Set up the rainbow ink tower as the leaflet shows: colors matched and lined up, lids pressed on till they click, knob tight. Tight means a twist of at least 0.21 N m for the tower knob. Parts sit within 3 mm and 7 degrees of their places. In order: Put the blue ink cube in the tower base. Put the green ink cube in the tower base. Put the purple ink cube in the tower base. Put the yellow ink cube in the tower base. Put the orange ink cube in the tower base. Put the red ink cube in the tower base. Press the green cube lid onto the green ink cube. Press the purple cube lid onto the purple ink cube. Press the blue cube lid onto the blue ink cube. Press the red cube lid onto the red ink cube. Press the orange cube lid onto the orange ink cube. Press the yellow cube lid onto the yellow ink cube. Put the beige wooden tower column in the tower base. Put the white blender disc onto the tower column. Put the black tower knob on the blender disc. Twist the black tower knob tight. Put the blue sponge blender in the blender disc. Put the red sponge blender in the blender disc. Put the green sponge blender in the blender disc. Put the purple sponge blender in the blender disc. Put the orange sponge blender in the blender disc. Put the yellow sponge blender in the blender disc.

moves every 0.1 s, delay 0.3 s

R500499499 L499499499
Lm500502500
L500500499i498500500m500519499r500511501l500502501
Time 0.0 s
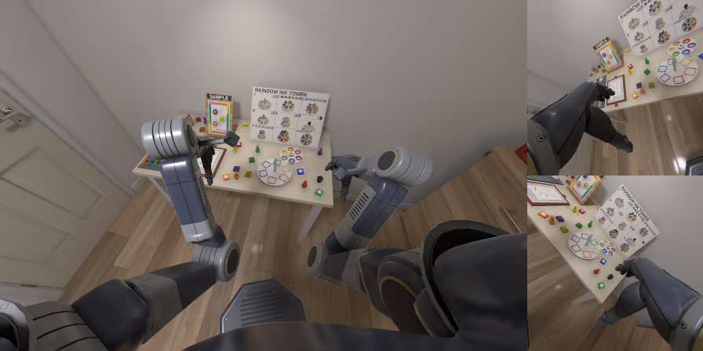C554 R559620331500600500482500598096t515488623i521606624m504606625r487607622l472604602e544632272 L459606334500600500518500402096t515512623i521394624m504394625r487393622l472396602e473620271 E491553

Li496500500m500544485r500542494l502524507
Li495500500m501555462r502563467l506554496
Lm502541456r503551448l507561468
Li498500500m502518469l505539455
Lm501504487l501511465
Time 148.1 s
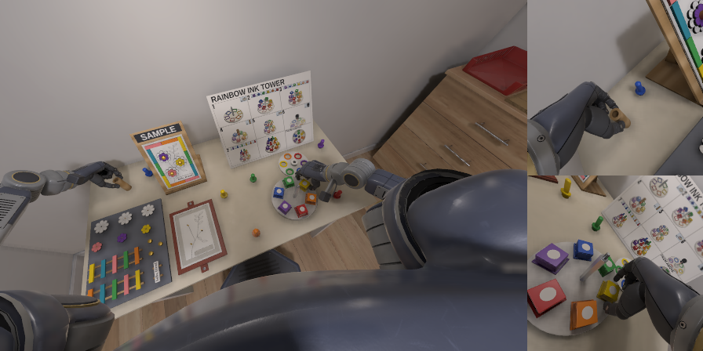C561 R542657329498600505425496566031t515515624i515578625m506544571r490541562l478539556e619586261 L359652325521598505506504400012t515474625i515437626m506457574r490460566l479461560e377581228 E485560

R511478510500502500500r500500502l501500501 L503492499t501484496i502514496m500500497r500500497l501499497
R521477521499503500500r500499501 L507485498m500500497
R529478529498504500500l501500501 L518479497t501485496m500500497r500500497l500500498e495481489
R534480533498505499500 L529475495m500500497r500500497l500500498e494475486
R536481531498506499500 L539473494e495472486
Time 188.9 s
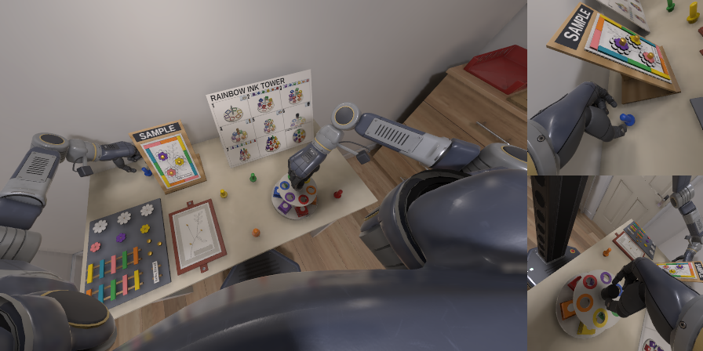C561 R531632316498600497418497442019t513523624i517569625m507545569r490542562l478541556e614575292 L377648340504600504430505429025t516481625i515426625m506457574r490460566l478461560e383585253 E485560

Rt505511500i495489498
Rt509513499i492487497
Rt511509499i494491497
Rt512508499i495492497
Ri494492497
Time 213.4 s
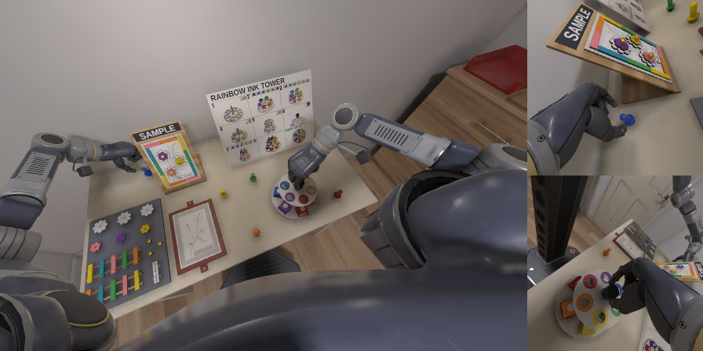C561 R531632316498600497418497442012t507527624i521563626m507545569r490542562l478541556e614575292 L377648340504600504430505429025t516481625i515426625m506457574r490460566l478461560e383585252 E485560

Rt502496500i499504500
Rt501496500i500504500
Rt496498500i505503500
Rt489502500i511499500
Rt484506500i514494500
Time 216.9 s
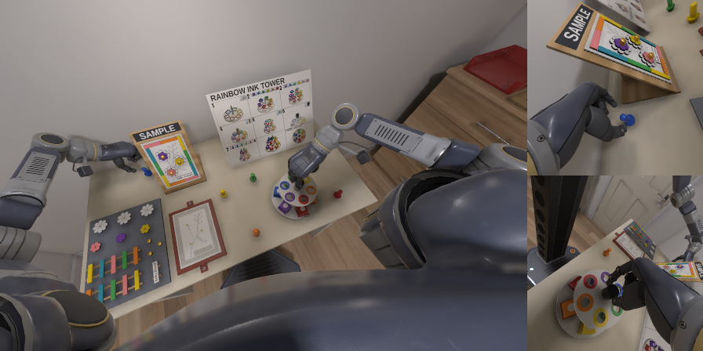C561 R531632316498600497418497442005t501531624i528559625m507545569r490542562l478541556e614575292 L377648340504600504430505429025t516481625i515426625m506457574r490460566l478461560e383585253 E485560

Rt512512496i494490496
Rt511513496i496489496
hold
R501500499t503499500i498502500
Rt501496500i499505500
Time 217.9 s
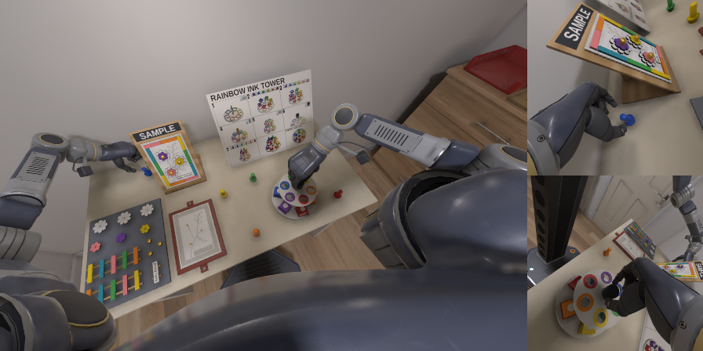C561 R531632316498600497418497442019t515523624i516569625m507545569r490542562l478541556e614575292 L377648340504600504430505429025t516481625i515426625m506457574r490460566l478461560e383585253 E485560

Rt498509499i503491499
Rt505511499i495489498
Rt509513498i492487496
Rt511508500i494491498
hold
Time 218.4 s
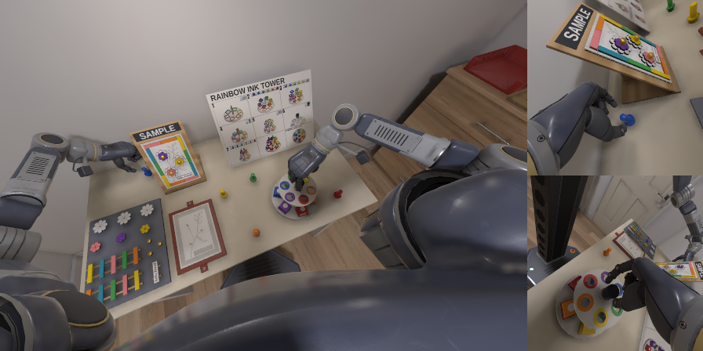C561 R531632316498600497418497442007t499531624i532561625m507545569r490542562l478541556e614575292 L377648340504600504430505429025t516481625i515426625m506457574r490460566l478461560e383585253 E485560

Rt512508499i494492497
Rt512508498i493492496
Rt513509497i493492495
Rt513510497i493491496
Rt513512497i494490496
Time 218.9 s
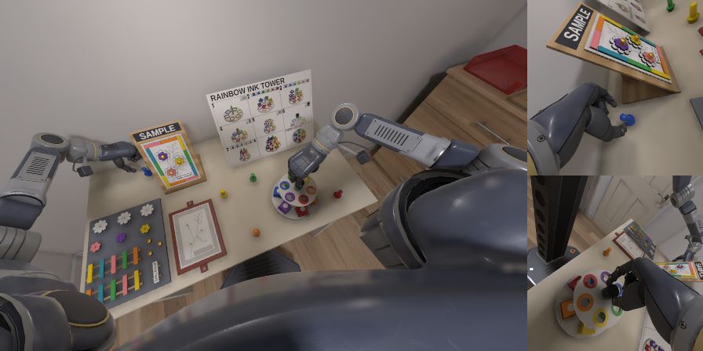C561 R531632316498600497418497442006t502531624i528559626m507545569r490542562l478541556e614575292 L377648340504600504430505429025t516481625i515426625m506457574r490460566l478461560e383585253 E485560

Ri495489496
Rt510514496i497488496
Rt504500499i497501500
Rt502497499i499503500
Rt500496500i500504500
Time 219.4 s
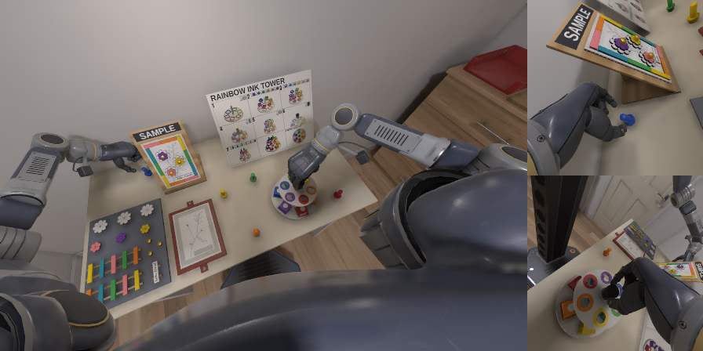C561 R531632316498600497418497442013t511526625i518565626m507545569r490542562l478541556e614575292 L377648340504600504430505429025t516481625i515426625m506457574r490460566l478461560e383585253 E485560

Rt496498500i504502500
Rt490501500i510499500
Rt485505500i514495500
Rt486508500i513493500
Rt493509500i506492499
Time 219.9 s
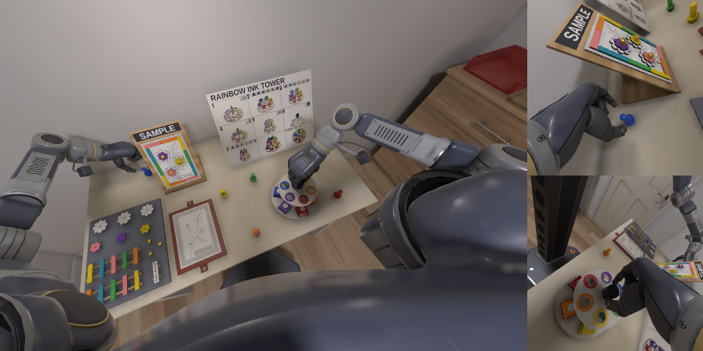C561 R531632316498600497418497442019t514523624i516569626m507545569r490542562l478541556e614575292 L377648340504600504430505429025t516481625i515426625m506457574r490460566l478461560e383585253 E485560

Rt503511499i498490498
Rt509513499i493487497
Rt512508499
Ri494491497
Rt511508499
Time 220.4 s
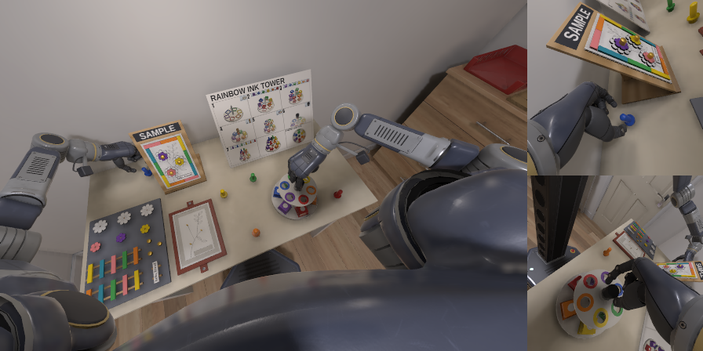C561 R531632316498600497418497442005t499532624i531559625m507545569r490542562l478541556e614575292 L377648340504600504430505429025t516481625i515426625m506457574r490460566l478461560e383585253 E485560

Rt512508498i494492496
Rt513509498i494492496
Rt514510497i493491496
Rt513511497i493490496
Rt513512496i494489496
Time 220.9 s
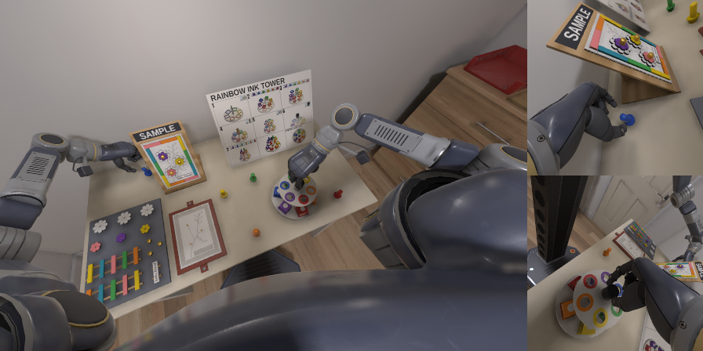C561 R531632316498600497418497442007t502531624i527560626m507545569r490542562l478541556e614575292 L377648340504600504430505429025t516481625i515426625m506457574r490460566l478461560e384585253 E485560

Ri495488496
Rt506500500i496501500
Rt504498500i498503500
Rt503496500i500505500
Rt500497500i502503500
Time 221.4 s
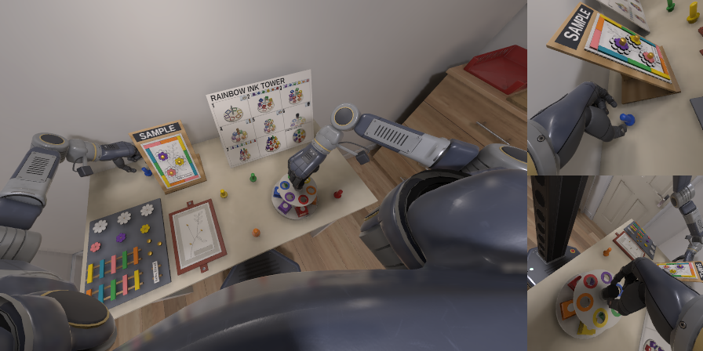C561 R531632316498600497418497442013t511526624i517564625m507545569r490542562l478541556e614575292 L377648340504600504430505429025t516481625i515426625m506457574r490460566l478461560e384585253 E485560

R500500499t492500500i507501500
Rt486504500i513496500
Rt484508500i514493500
Rt490508499i509492499
Rt499510499i501491498
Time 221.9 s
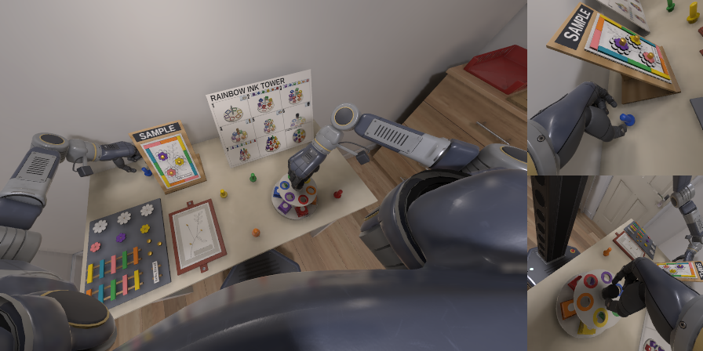C561 R531632316498600497418497442020t512522624i518569626m507545569r490542562l478541556e614575292 L377648340504600504430505429025t516481625i515426625m506457574r490460566l478461560e383585253 E485560

Rt508512499i495488497
Rt510512499i493488497
Rt511508500i494491498
Rt511508499i494492497
Rt512508499
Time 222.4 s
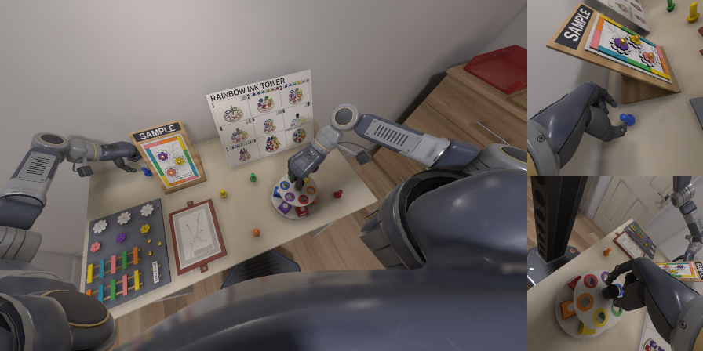C561 R531632316498600497418497442004t499533624i530558624m507545569r490542562l478541556e614575292 L377648340504600504430505429025t516481625i515426625m506457574r490460566l478461560e383585253 E485560

Rt513508498i494492496
Rt514509498i493492496
Rt515509497i493492496
Rt515511497i494491496
Rt514512497i495490497
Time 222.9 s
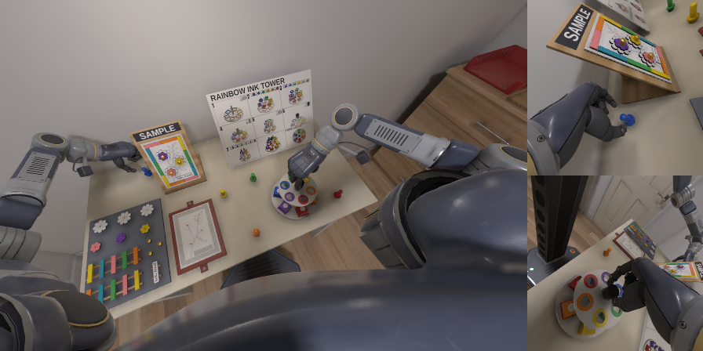C561 R531632316498600497418497442006t501531624i526560625m507545569r490542562l478541556e614575292 L377648340504600504430505429025t516481625i515426625m506457574r490460566l478461560e383585253 E485560

Rt513513497
Rt509511497i498491497
Rt508503499i498498499
Rt507496500i498505500
Rt507496500
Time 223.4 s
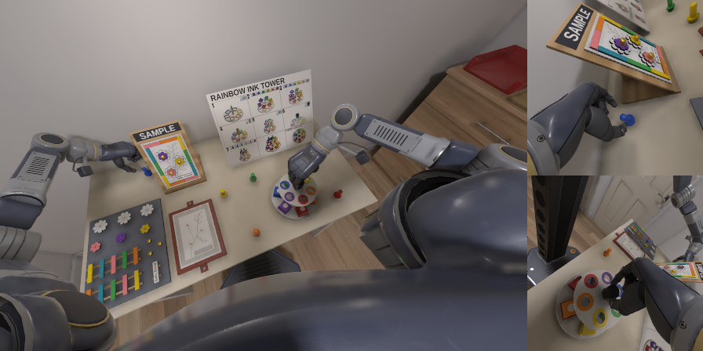C561 R531632316498600497419497442012t507527624i517564625m507545569r490542562l478541556e614575292 L377648340504600504430505429025t516481625i515426625m506457574r490460566l478461560e383585253 E485560

hold
hold
Ri500501500
Ri500499500
Ri500501500m500500502r500500501
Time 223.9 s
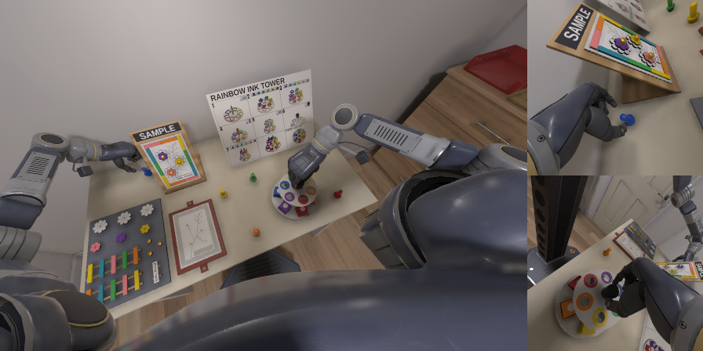C561 R531632316498600497418497442019t515523624i515569625m507545569r490542562l478541556e614575292 L377648340504600504430505429025t516481625i515426625m506457574r490460566l478461560e383585253 E485560

Rt500501501m499499504r499500502l501499503
hold
Rt500504501i500495500m500499503r500498503
R501499499500501500500t500505500
R501499498500504500500t500505500i500494500m500500501
R500499498500510500500t500502499i500497499
R500500499500515500500t501514497i502486496m500501499r500500499l500500499
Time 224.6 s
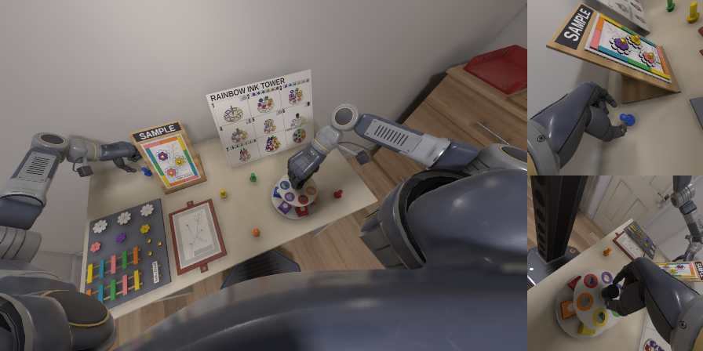C561 R531632316498600497418497442016t515524625i515568626m506543574r490541565l479539559e614575292 L377648340504600504430505429025t516481625i515426625m506457574r490460566l478461560e383585253 E485560

R500500499500517500500t503525492i504476491m500500497r500500497l500500497e508499484
R500499499500517500500t505532488i505471487
R500499499500517500500m500500497r500500497
R500499499501518501500t508531488i504471488m500500497r500500497l501501498
R501499499501518501500m500500497l501501498e506496482
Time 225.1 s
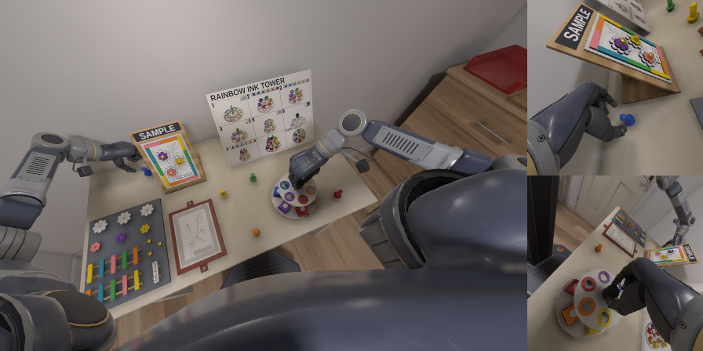C561 R531632316498600497407497463012t512527624i516564625m506543572r490540564l479540557e617575286 L377648340504600504430505429025t516481625i515426625m506457574r490460566l478461560e383585253 E485560

R501499500500517500500t511531488m500500497r500500497l501501498
R500499500500517500500m500500497l500500498
R500499500500517500500t514531488m500500497r500501497l500500498
R501499500500512500500
R501499500501508500500t515531488m500501497l500501498
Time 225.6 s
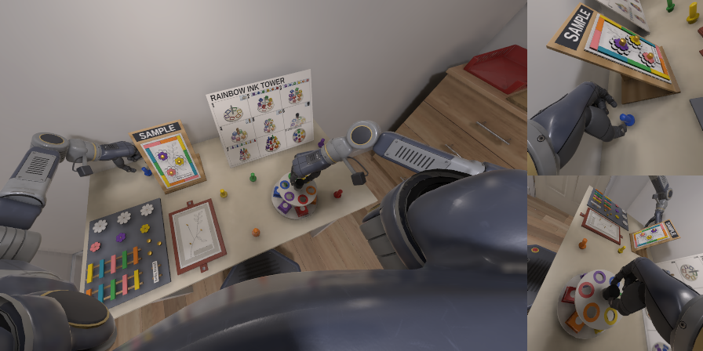C561 R531632316497600498400497495011t509528624i518564625m506543568r490540560l479541554e620574277 L377648340504600504430505429025t516481625i515426625m506457574r490460566l478461560e383585253 E485560

R501499500501507500500t516531488r499501498
R501500499500498500500
hold
Rt516532487m500501499r500502499
hold
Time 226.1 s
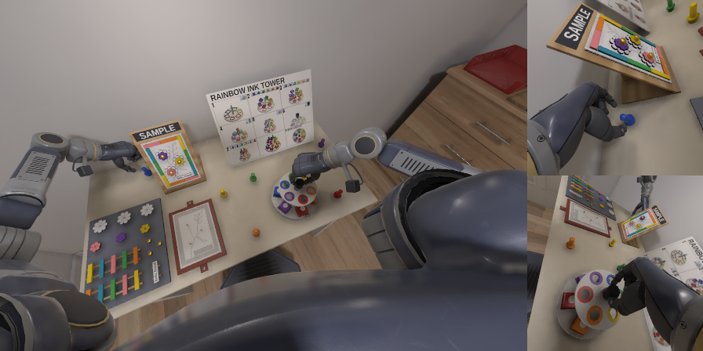C561 R531632316496600499401496512011t509528624i518564625m506544563r490542557l478541551e622573271 L377648340504600504430505429025t516481625i515426625m506457574r490460566l478461560e383585253 E485560

hold
R501500499500508500500t517532487
R501500499500514500500
R501500499500511500500
hold
Rt519532487
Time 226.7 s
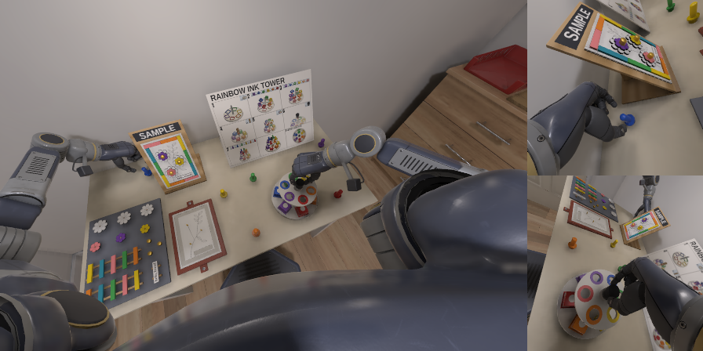C561 R531632316496600499401497512012t510528624i518564625m506545562r490543556l478542551e622573271 L377648340504600504430505429025t516481625i515426625m506457574r490460566l478461560e383585253 E485560

hold
Rt512525492i501476491 L501501499t499495500i500504500
Rt505509498i500492498 L502509499i500505500
Rt499499500i501501500 L502517498t500494500i500505500
R501499500t500498500i501502500 L502515499t500495500i500505500
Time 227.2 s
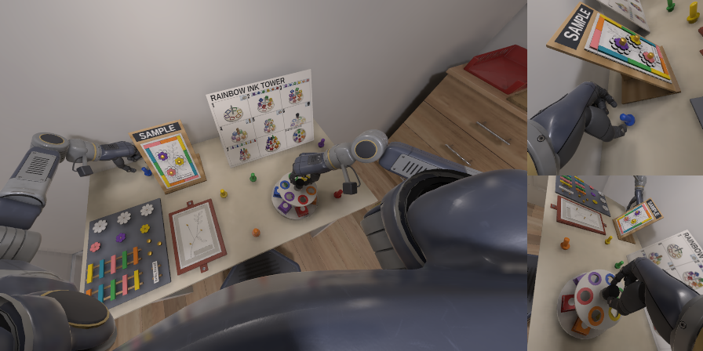C561 R531632316496600499402496521012t511528624i518564625m506545562r490543556l478542551e622573269 L377648340504600504430505429025t516481625i515426625m506457574r490460566l478461560e383585253 E485560

R501498500t500497500i501503500 L501510500t500495500i500505500
Rt501496500i501503500 L500504499t500495500i500505500
Rt502493500i499508500m500499505r500498504l500500503 Lt500495500i500505500
Rt503495500i498506500m500499506l500499503 Lt500495500i500505500
Rt503498500i497503499m500500506r500498507l501498506 Lt500495500i501506500
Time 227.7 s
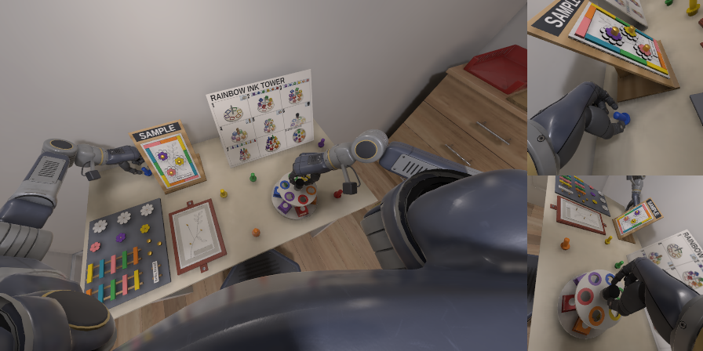C561 R531632316496600499402497521016t510525624i518567626m506545562r490543556l478542551e622573269 L378655340504600504430505429014t515473625i515433626m506457574r490460566l478461560e385588254 E485560

Rm500500506r500499504 Lt500494500i501506500
Rt502500500i499500500m500499505r500500504l500500503 Lt500498500i500503500
R500498499t501500500m500499504r500500502l500500502 Lt500494498i500505498
R500492499r500500502 Lt501490496i501509496m500500497r500500497l501499498
R503486500500499500500m500500501r500500502 L501498499t501487496i502512496
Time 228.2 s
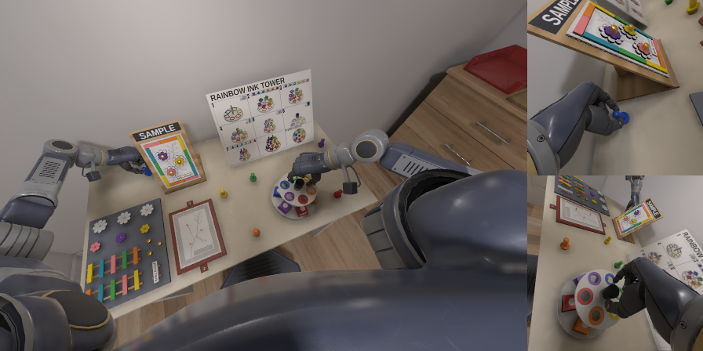C561 R531632316496600499402497522024t514520624i516573625m506545570r490541562l479540557e622573269 L378655340504600504430505429004t515467625i516439626m506457574r490460566l478461560e385588254 E485560

R514487504500495500500m500500501l500500501 L501492499t501488496i502511496m500500497r500500497l501499497
R525493509500490500500r500499501e502497494 L500483497m500500497r500500497
R535503508500487501500e501503489 L502473490i502511496m500500497r500500497l500500498
R541512503500484501500e500508487 L506467481m500500497r500500497l500500498
R541516499501483501500e499510490 L512469470e486492461
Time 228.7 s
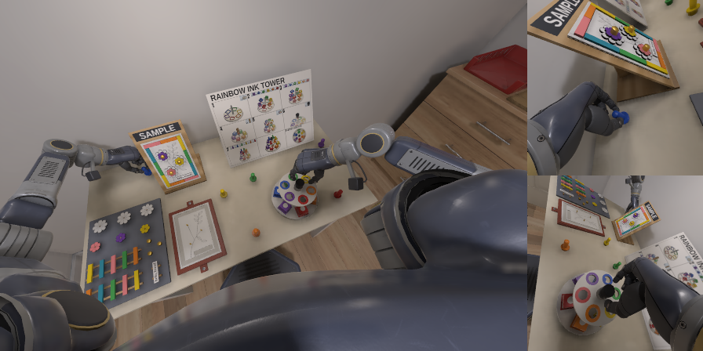C561 R534627317497600499402497518024t515520624i515574626m506543574r490541565l478540559e623571268 L378654340504600504430505429003t515466624i516441625m506457571r490460563l479460557e385588254 E485560

R539517497501483500500e499507495 L517475463m500500497r500499497l500499498e488494455
R539518497500483500500e499505500 L524481461e493497455
R539518498500483500500e499504503 L531486463m500500497l500499498e497500459
R537518498500485500500e499503505 L539491469m500500497r499499498l500499498e500502465
R532518499500487500500e499503506 L545495475e502502473
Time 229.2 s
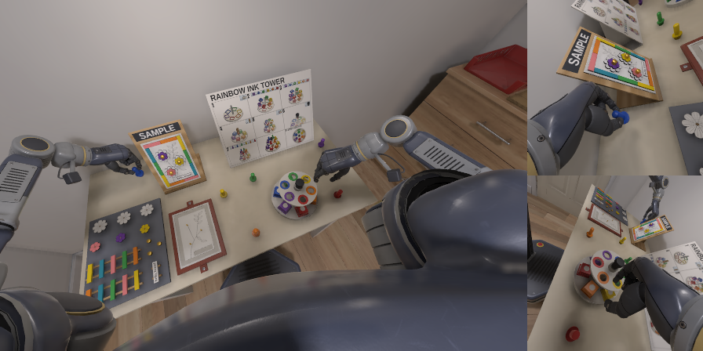C561 R554633319495600499401495489024t515520624i515574626m506543574r490540566l478540559e623574262 L383639328503600504430505429003t515466624i516441625m507456567r490460559l479460554e378583236 E485560

R522518499500490499500 L549497483e502501485
R513517499500493499500 L551497491m500499499r500498499l500500499e500499496
R506513499500496499500 L553497499e499500507
R501509499500498500500 L553497503e498499516
L553500505e499500523
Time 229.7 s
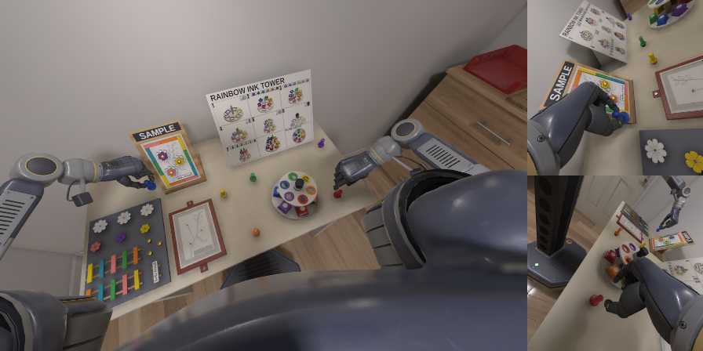C561 R572643319495600498407494464024t515520624i515574626m506543574r490540566l478540559e622577264 L404634314503600504430505429003t515466624i516441625m507456563r490458556l478458552e378584219 E485560

L552502505e500501527
L552502506e502502531
L552501506e504503535
L552499505e507504538
L552497504e511505540
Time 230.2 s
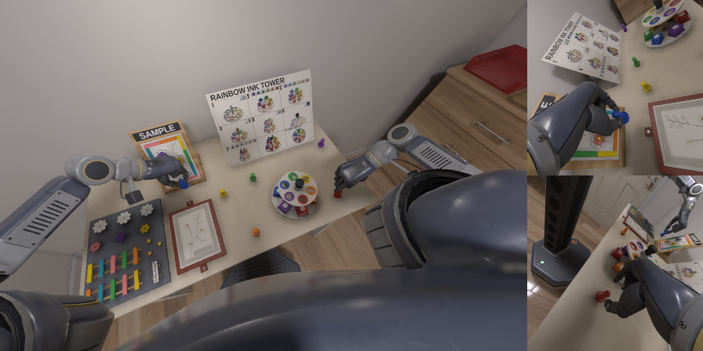C561 R573648319495600497409494460024t515520624i515574626m506543574r490540566l478540559e621578265 L434634316503600504430505429003t515466624i516441625m507455563r490457556l478458551e378583228 E485560

L552496503e515507541
R500500499 L552496502e519509541
L551495500e523509541
L550494499e526508540
L550494498e530508539
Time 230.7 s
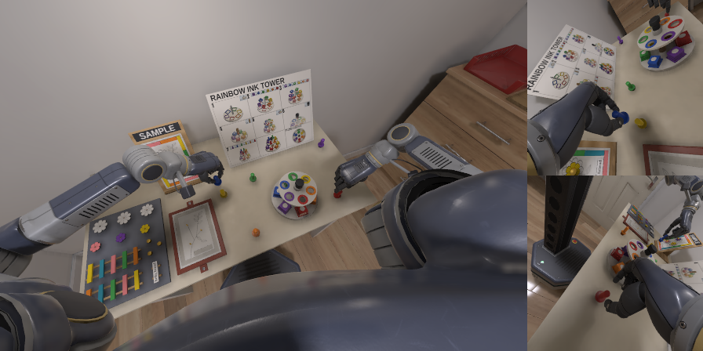C561 R573648319495600497408494460024t515520624i515574626m506543574r490540566l478540559e621578265 L462634320503600504430505429003t515466624i516441625m507455563r490457556l478458551e382585250 E485560

L551493497t502488497e534505539
L552492496e538503538
L551492495e542502535
L547495494e540501529
L541498496
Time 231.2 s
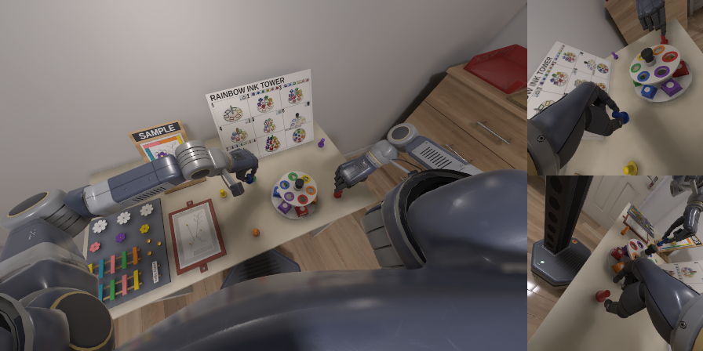C561 R573648319495600497408494460024t515520624i515574626m506543574r490540566l478540559e621578265 L491631320503600504430505429003t515466624i516441625m507455563r490457556l478458551e397589272 E485560

L532500497
L524502497t502492497i501507498
L513505498t501495498i500504499m500500501r500501501l501500501
L505506499m500500502r500501502l501501502
L500504499i500505499m500501503r500501503
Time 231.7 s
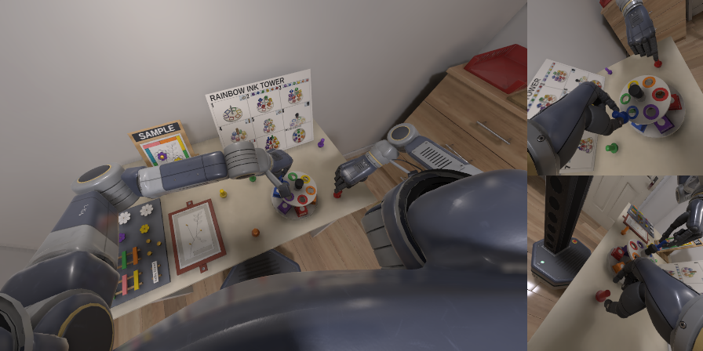C561 R573648319495600497408494460024t515520624i515574626m506543574r490540566l478540559e621578265 L515629319503600504430505429003t516466625i516441625m507455563r490457556l478458551e417590288 E485560

hold
L499500499
hold
hold
hold
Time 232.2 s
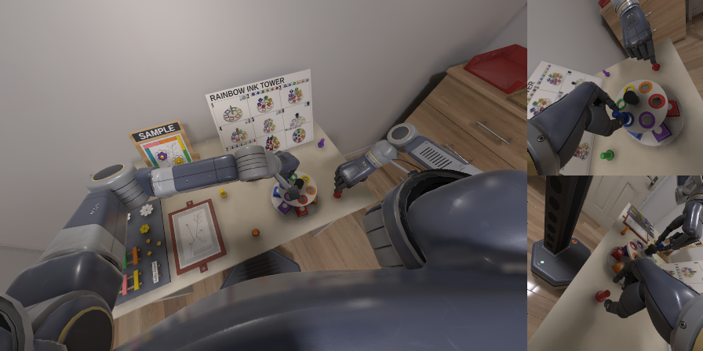C561 R573648319495600497408494460024t515520624i515574626m506543574r490540566l478540559e621578265 L519631319504600504430505429003t516466624i515439626m507456565r490458558l479459553e421591288 E485560

hold
hold
R499499499 L498499499
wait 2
R499499499
hold
L499500498501500500500
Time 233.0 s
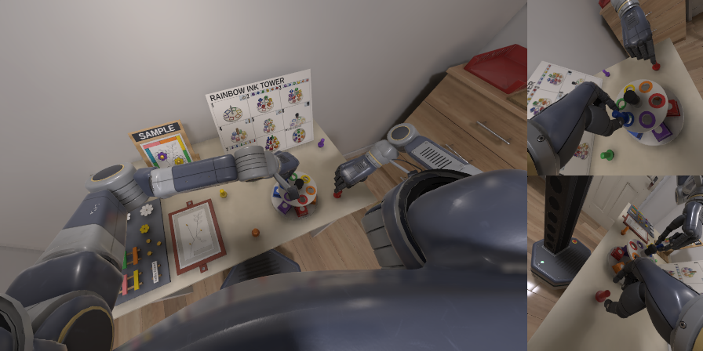C561 R573648319495600497408494460024t515520624i515574626m506543574r490540566l478540559e621578265 L519631319504600504430505429003t516466624i515439626m507456566r490458559l479459553e420592288 E485560

L499501497504500498500t499495499i501507498m500500501l500500501
L500503495506500496500
L500505495
L499505498e499501499
L500504499
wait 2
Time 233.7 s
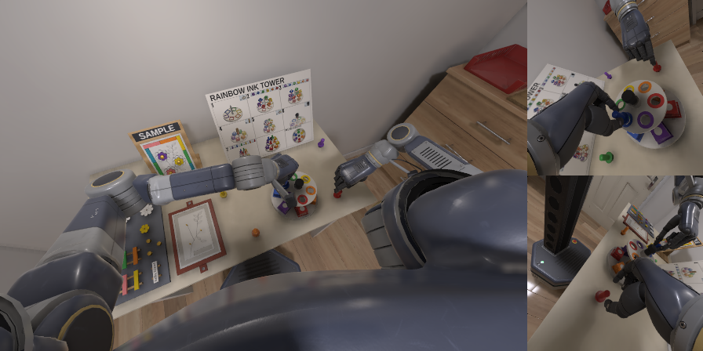C561 R573648319495600497408494460024t515520624i515574626m506543574r490540566l478540559e621578265 L519633318507599510430512429004t515467624i516440626m507456566r490458559l478459554e419595286 E485560

hold
R499510499t501504500i500495500 L499502498t500496499i500504499
R499519500 L499504499t500499500i500501500
R500518500i500494500 L500504499t500501500i500499500
R500511499t500503501i500494500 L500502499t500502500i500498500
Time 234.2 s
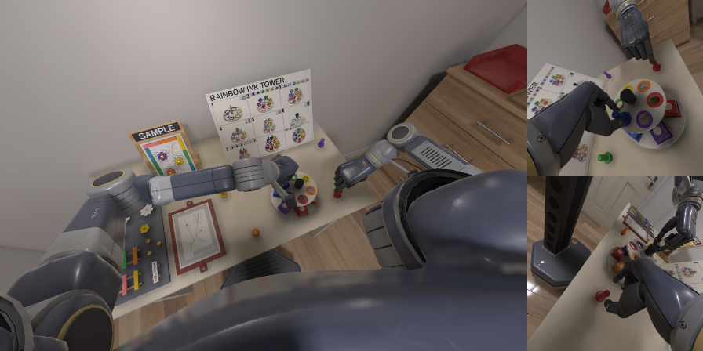C561 R573648319495600497408494460024t515520624i515574626m506543574r490540566l478540559e621578265 L519634318507599510430512429004t515467624i516440626m507456566r490458559l478459554e419594286 E485560

Rt500503501i500494500 L500501499t500503500i500497500
R499501498t500504500i500494500 L499501499t500505500i499496500
Rt500506500i500494500 Lt500508500i499492500m500500502r500500502l500501502
R499499499t500506500i501494500 Lt500506500r500500503l501502503
Rt500505500i501494500 Lr500499503
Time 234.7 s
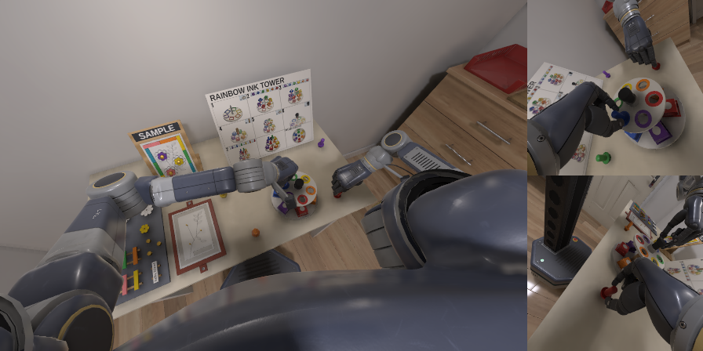C561 R573655319495600497408494460014t515525625i515565626m506543574r490540566l478540559e619582265 L519636318507599510430512429008t515470625i515437626m507456566r490458559l478459554e419595285 E485560

Rt500506500i501494500 Lm499500502r500500502l501501503
Rt500504499i500496499 L499498499r500500502
Rt500508498i501492497m500500498r500501499l501500499 L499490499m500500502
Rt501512496i502488495m500500497r500500497l501500497 L496483502500501500500m500500502r500500502l500500501
Rm500500497 L486491512500505500500m500500502r500501501
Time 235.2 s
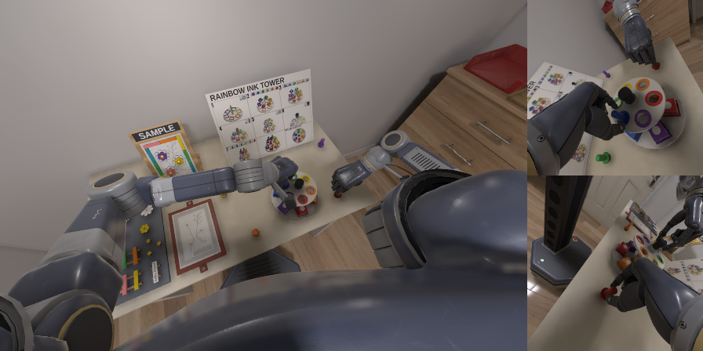C561 R573655319495600497408494460005t515531625i516558627m506543574r490540566l478540559e619583265 L519636318507599510430512429018t515476625i515430626m506456569r490458563l479461558e419595285 E485560

R499498499t501512496m500500497r500500497 L474504522499511501500m500500502r500501501l500499501
R499491499m500500497r500500497l500500498 L463514526498515502500m500500502r500501501e469480492
R497482498m500500497l500500498 L457517526498517502500m500500502e471481491
R489473494500498499500m500500497r500500497l501501498e505485499 L456517522498517501500m500500502r500501501e476489489
R478466490500496499500m500500497r500500497l501501498e505483501 L460515517498515501500
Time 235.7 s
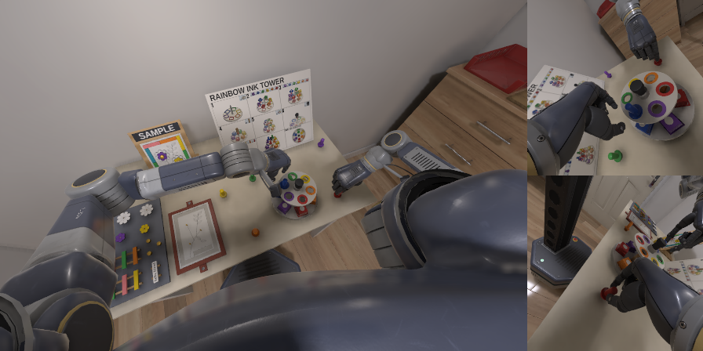C561 R573654319495600497408494460004t515532624i516557626m507544570r490540562l479540556e619583265 L511634325506600508422510438018t515476625i515429626m506457572r490459565l479461559e413591285 E485560

R468465489500493500500e503486507 L468514512499512501500
R461468490500490501500m500500497r500501498l500500498e500490518 L477515507500509501500
R457472489500489501500e498492524 L487514503500505500500
R455476487500490500500e497493526 L494511500500503500500
R455482485500493500500t502511497m500501498r499501499l500501499e495497526 L498506498500501501500
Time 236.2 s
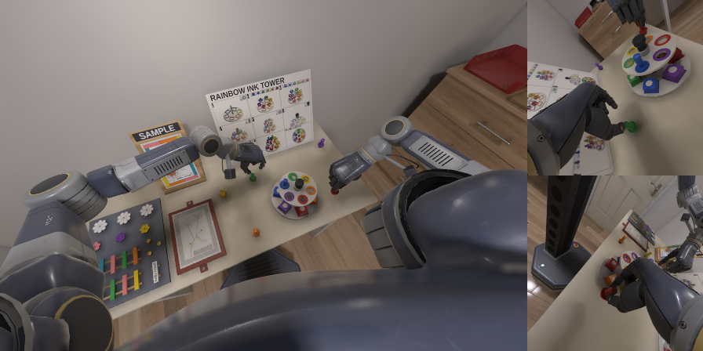C561 R563639315496600497412495453004t515532624i516557626m507544566r490540559l479541553e622575266 L491643335505600503408506460018t515476625i515429626m506457574r490460566l479461559e402586279 E485560

R458489484e494502522 L500501498
R466496486e494504517 L500499499500500500500
R475502489r500501499e495505513 L500499499
R486506493
R495507497
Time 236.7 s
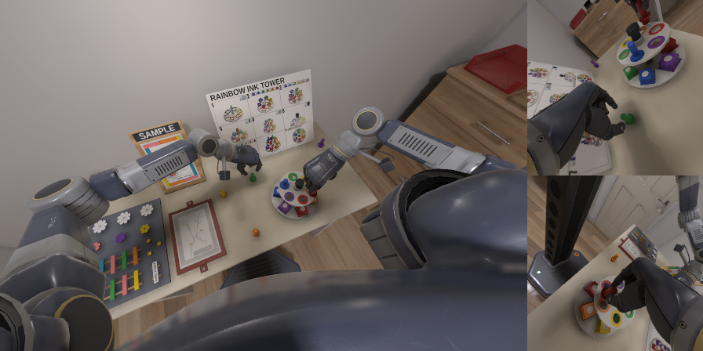C561 R539629308497600497419495442004t516532624i516557626m507545563r490541557l478541552e620573279 L488647335505600502407505464018t515476625i515429626m506457574r490460566l479461559e402589277 E485560

R499504499
hold
hold
hold
hold
